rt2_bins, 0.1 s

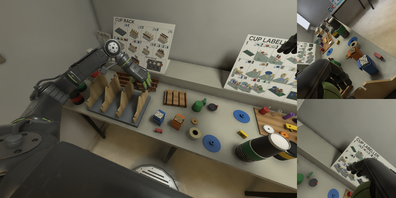R 476 -241 433, 0 0 -100, 100 0 0, 96, tips 15 -12 123, 21 106 124, 4 106 125, -13 107 122, -28 104 102. L 456 199 178, 8 -11 -99, 10 99 -10, 21, tips 16 -29 125, 22 -65 126, 4 -64 125, -12 -65 122, -27 -67 109. Base. Head 20 52. Camera 94 26 607, 58 21 -79, 34 -94 0

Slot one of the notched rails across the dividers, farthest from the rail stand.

0 128 128 128 128 128 128 0 128 128 128 128 128 128 128 128 128 128 128 128 128 128 128 130 130 135 128 128 134 200 128 128 128 128 128 128 128 128 128 128 128 128 128 128 128 128 128 128 128 128
